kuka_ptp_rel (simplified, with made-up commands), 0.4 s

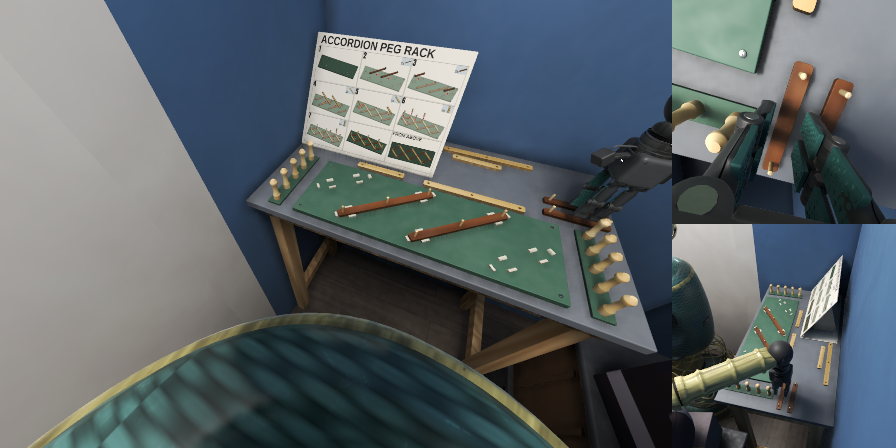R joints 122 52 63 105 108 84 -47, 720 -287 38, 0 0 -100, 100 7 0, 29. Torso joints 454. Base. Camera 118 36 435, 56 30 -77, 47 -88 0

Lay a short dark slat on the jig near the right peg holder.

PTP_REL {A1 -1.21, A2 0.36, A3 -0.85, A4 0.67, A5 -1.41, A6 -2.15, A7 0.74}
